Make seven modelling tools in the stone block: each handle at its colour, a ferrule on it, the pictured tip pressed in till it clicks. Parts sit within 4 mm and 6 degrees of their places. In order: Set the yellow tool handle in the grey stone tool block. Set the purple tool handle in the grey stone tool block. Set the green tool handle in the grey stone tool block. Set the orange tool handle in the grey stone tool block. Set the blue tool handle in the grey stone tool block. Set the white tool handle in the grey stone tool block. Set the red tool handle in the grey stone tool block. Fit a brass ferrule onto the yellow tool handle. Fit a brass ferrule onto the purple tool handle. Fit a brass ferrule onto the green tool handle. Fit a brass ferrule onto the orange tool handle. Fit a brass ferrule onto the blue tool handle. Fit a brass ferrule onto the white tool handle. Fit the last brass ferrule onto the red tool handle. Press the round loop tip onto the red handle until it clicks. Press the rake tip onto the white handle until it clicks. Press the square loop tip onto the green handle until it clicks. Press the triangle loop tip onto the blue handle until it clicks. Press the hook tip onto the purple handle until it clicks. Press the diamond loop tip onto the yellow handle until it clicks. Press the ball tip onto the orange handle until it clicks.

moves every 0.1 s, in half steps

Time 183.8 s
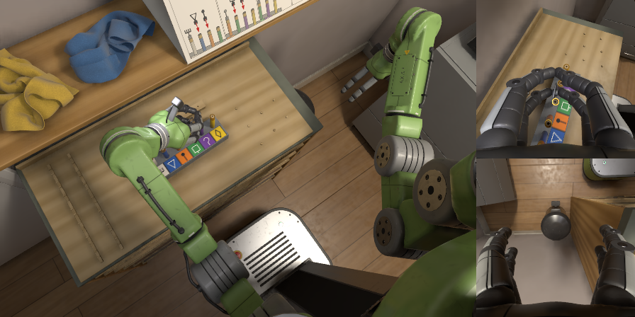C574 R615703367500600500418500443126t518426647i518574647m482574647r482426647e606658292 L484681322541571558581500442000t518504646i518493646m482488646r482511646e503666231

hold
hold
L494506487
L488508475
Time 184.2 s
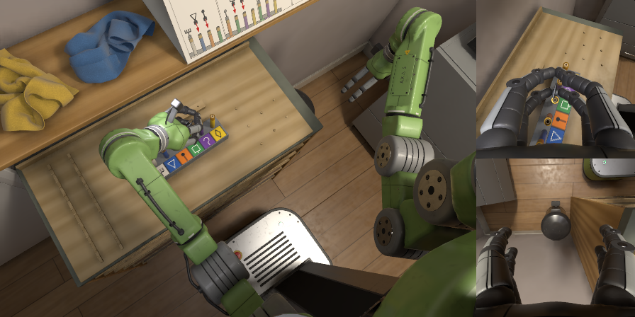C574 R615703367500600500418500443126t518426647i518574647m482574647r482426647e606658292 L483682321541571557581500442000t518504646i518493646m482488646r482511646e503667230

L491506478
hold
hold
hold
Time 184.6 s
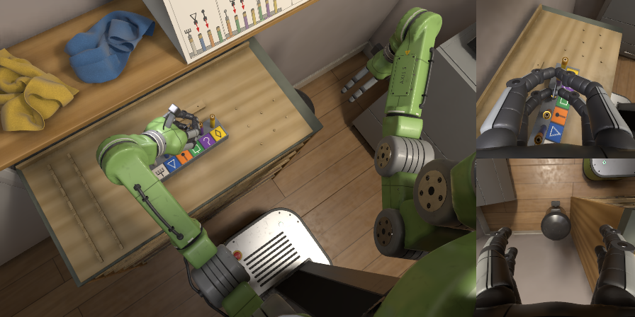C574 R615703367500600500418500443126t518426647i518574647m482574647r482426647e606658292 L482682319541570558581500442000t518504646i518493646m482488646r482511646e503667229

L500500500
L498502499
L499504497
L499506497
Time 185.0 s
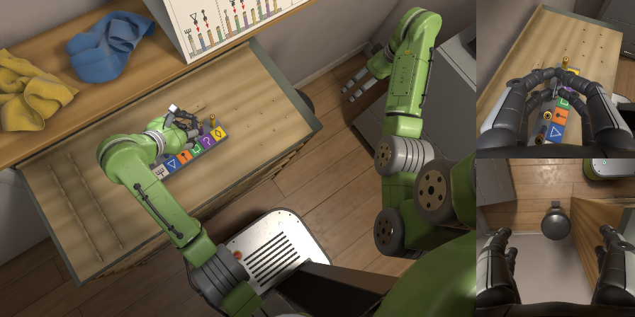C574 R615703367500600500418500443126t518426647i518574647m482574647r482426647e606658292 L482683319542571557581500441000t518504646i518493646m482488646r482511646e503667229

L501506498
L501506498
hold
hold
hold
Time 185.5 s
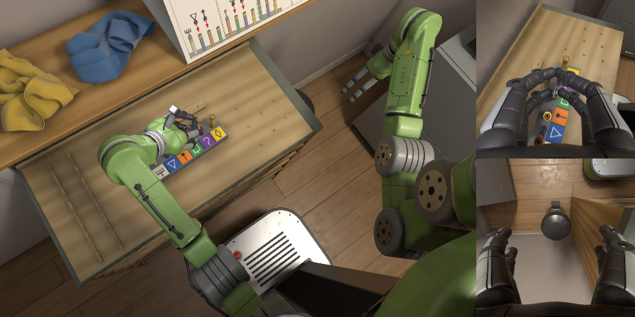C574 R615703367500600500418500443126t518426647i518574647m482574647r482426647e606658292 L482684319541571558581500441000t518504646i518493646m482488646r482511646e503668229

L501508498t500488494i500517491m500518492r500481492
L501512498t500487493i500519490m500520490r500479490
L501514498
L499516497t500487493i500519490
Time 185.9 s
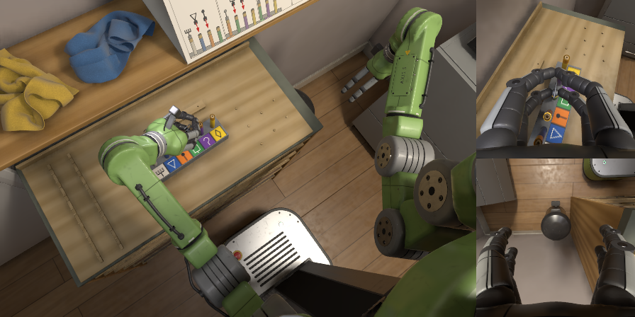C574 R615703366500600500418500443126t518426647i518574647m482574647r482426647e606658292 L482685319541570558581500441000t518504646i518493646m482488646r482511646e503668229

L499516497
hold
L501510498
hold
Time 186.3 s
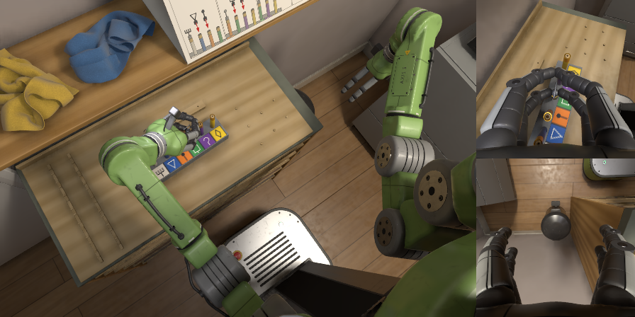C574 R615703367500600500418500443126t518426647i518574647m482574647r482426647e606658292 L482686319541571558581500441000t518504646i518493646m482488646r482511646e503669229

L501502496
L501498496
L501498498
hold
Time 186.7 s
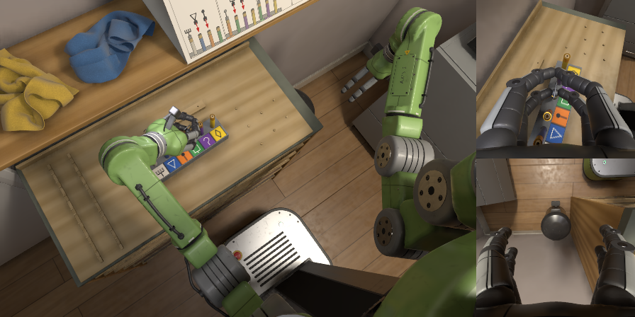C574 R615703367500600500418500443126t518426647i518574647m482574647r482426647e606658292 L482686319541571557581500442000t518504646i518493646m482488646r482511646e504668229

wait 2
Lt500489494i500517491m500518492r500482491
Lt500499497i500507496m500509496r500491496
Lt500509500i500494500m500499500r500502500
Lt500512501i500490501m500495501r500505501
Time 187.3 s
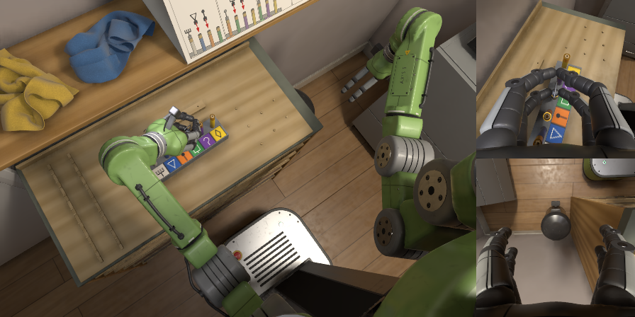C574 R615703367500600500418500443126t518426647i518574647m482574647r482426647e606658292 L482686319541571557581500441001t518509645i518492645m482487646r482513646e504668229

Lr500506501
Lm500496501
Lm500499500r500502500
hold
L496494492r500499500
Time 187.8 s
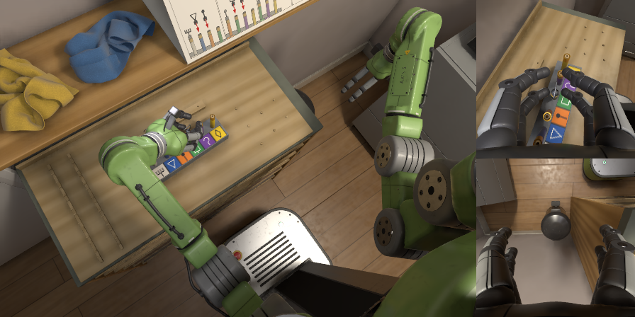C574 R615703367500600500418500443126t518426647i518574647m482574647r482426647e606658292 L482686319541571557581500441017t518517647i518484646m482483647r482517647e504668229

L489488482
L479480476504500499500
L465474478512500496500
L456482493518500491500
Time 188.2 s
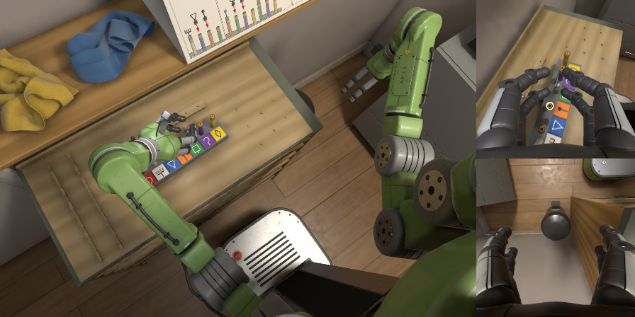C574 R615703367500600500418500443126t518426647i518574647m482574647r482426647e606658292 L478682316542568560581501442017t518517647i518484646m482483646r482517647e502667227

L450500523521500488500
L450518548518502489500
L451532563513504494500
L459548564501508503500
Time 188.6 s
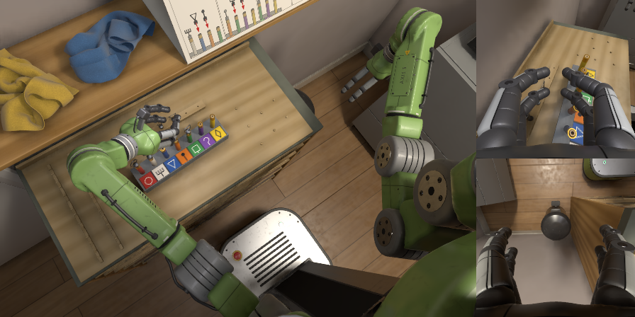C574 R615703367500600500418500443126t518426647i518574647m482574647r482426647e606658292 L467685324548557567580502440017t518517647i518484646m482483646r482517647e493668233

L469564555485514514500
L483568538476516519500
L497566522474516521500
L509556510476512519500
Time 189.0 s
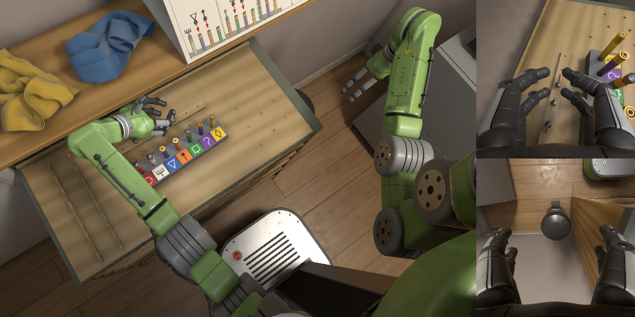C574 R615703367500600500418500443126t518426647i518574647m482574647r482426647e606658292 L463699333549570552572501431017t518517647i518484646m482483646r482517647e485664245

L515540501485506514500
L513522498493502508500
L508510496
hold
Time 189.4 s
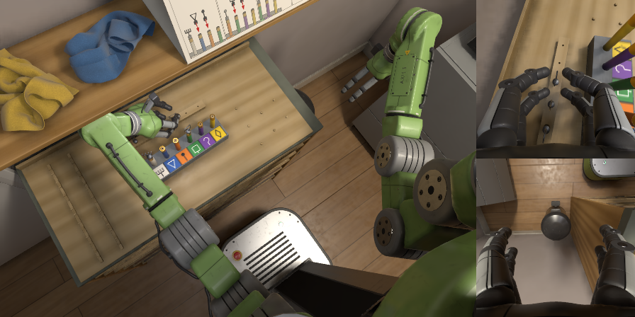C574 R615703367500600500418500443126t518426647i518574647m482574647r482426647e606658292 L465705333546577545570500428017t518517647i518484646m482483646r482517647e487664247

hold
hold
L509506505
L516512514
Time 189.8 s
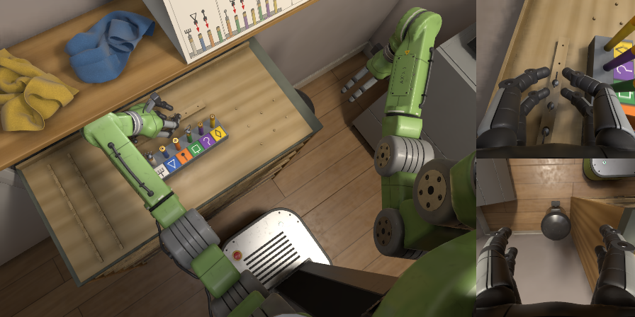C574 R615703367500600500418500443126t518426647i518574647m482574647r482426647e606658292 L466707334546577545570500428017t518517647i518484646m482483646r482517647e487664247

L518516517
L516514514
L512508508500500500500
L504502501
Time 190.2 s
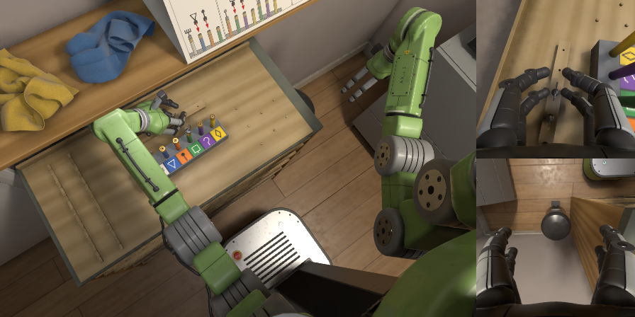C574 R615703367500600500418500443126t518426647i518574647m482574647r482426647e606658292 L469709337546577545570500428017t518517647i518484646m482483646r482517647e488665249

hold
hold
Lt500497500i500502500m500502500r500497500
Lt500495500i500505500m500505500r500494500
Lt500495500
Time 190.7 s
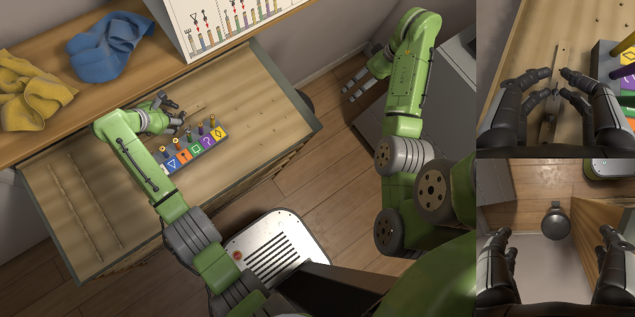C574 R615703367500600500418500443126t518426647i518574647m482574647r482426647e606658292 L469709337546577545570500428010t518513647i518486647m482486647r482514647e488666249

Lt500495500i500505500m500505500r500499500
Lt500495500i500505500m500502500
Lt500495500i500505500m500500499
Lt500495500i500505500r500499499
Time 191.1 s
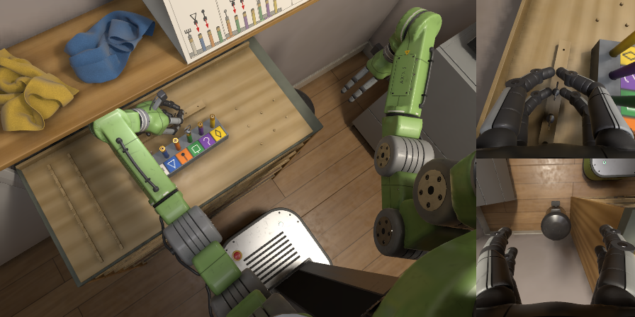C574 R615703367500600500418500443126t518426647i518574647m482574647r482426647e606658292 L469709337546577545570500428000t518507647i518492647m482487647r482515647e488665249

Lt500499500i500501500m500502500r500497499
Lt500497498i500505497m500507498r500492497
Lt500494496i500510495m500512496r500487495
Lt500492496i500512494m500515494r500484494
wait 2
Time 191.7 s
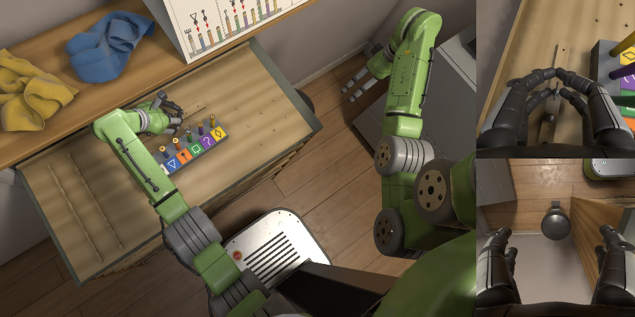C574 R615703367500600500418500443126t518426647i518574647m482574647r482426647e606658292 L469709337546577545570500428000t518505646i518494646m482487647r482514647e488665249

L501486498
L501474498
L499458497505496498500
L498450493513490494500e503506480
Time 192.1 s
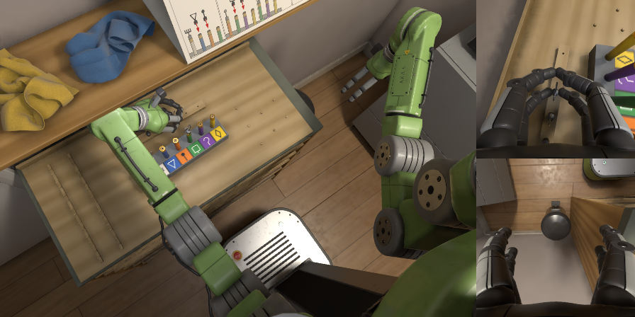C574 R615703367500600500418500443126t518426647i518574647m482574647r482426647e606658292 L469705337546576546571501429000t518505646i518494646m482488647r482512647e489664248

L496436486525482488500e512520460
L496428473531474483500e522530442
L502426446525474488500
L509432418512480496500
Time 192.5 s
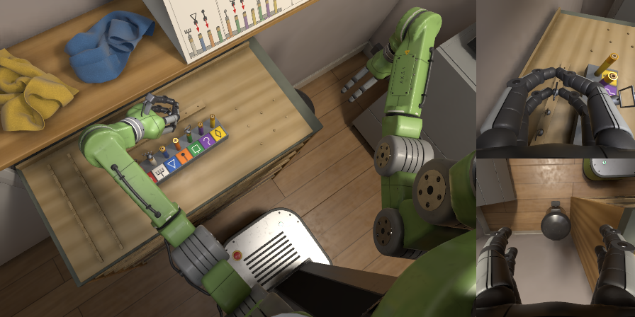C574 R615703367500600500418500443126t518426647i518574647m482574647r482426647e606658292 L468690332542562566581506442000t518505646i518494646m482488647r482512647e494669236

L512442405490492505500
L508456408471504509500
L502476433468508508500
L497494461473508505500
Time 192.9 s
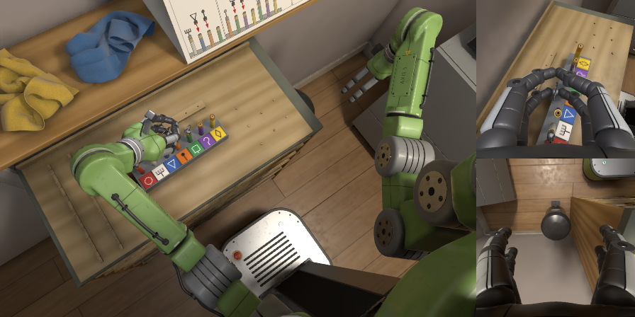C574 R615703366500600500418500443126t518426647i518574647m482574647r482426647e606658292 L469681314537572558583503444000t518505646i518494646m482488647r482512647e499665229

L498502482484506503500
hold
hold
hold
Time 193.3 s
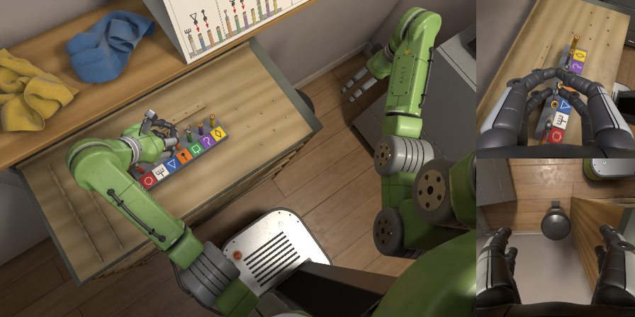C574 R615703367500600500418500443126t518426647i518574647m482574647r482426647e606658292 L469681312537577552581500442000t518505646i518494646m482488647r482512647e498662230

hold
hold
L493502489
L486504478
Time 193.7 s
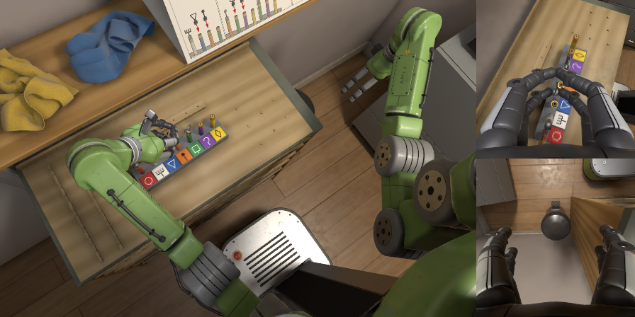C574 R615703367500600500418500443126t518426647i518574647m482574647r482426647e606658292 L468682311537577552581500441000t518505646i518494646m482488647r482512647e498662230

L485506476
L488506479
L494504487
hold
